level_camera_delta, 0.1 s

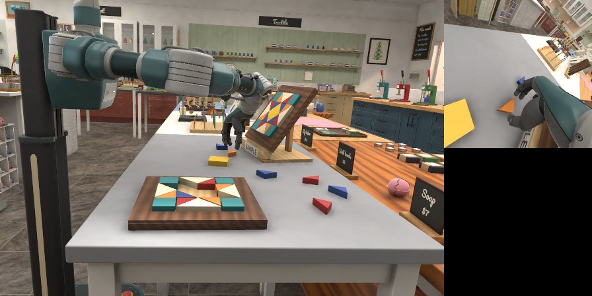R 46 220 1052, 0 100 0, -49 0 87, 44, tips 15 17 124, 24 76 125, 7 76 125, -10 40 66, -21 39 59. Base. Camera 261, 1 22 98, 100 -5 0

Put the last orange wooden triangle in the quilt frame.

R501501499500499500499t500500500i500500500m500500500r500500499l500500500 B500500500
